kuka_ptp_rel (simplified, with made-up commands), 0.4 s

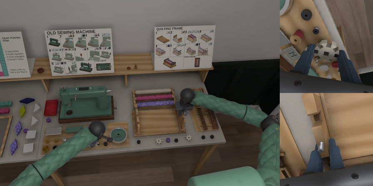R joints 73 39 -80 106 -103 93 -115, 745 -117 99, 0 0 -100, 0 100 0, 12. L joints 84 81 -94 130 -110 85 -78, 576 459 126, 13 17 -98, -79 62 0, 44. Torso joints 631. Base. Camera -58 310 1391, 61 -10 -78, -11 -99 4

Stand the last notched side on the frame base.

R: PTP_REL {A1 -0.23, A2 -0.01, A3 -0.14, A4 -0.11, A5 -0.24, A6 -0.25, A7 -0.08}
R: GRIP(0.0)
L: GRIP(34.3)
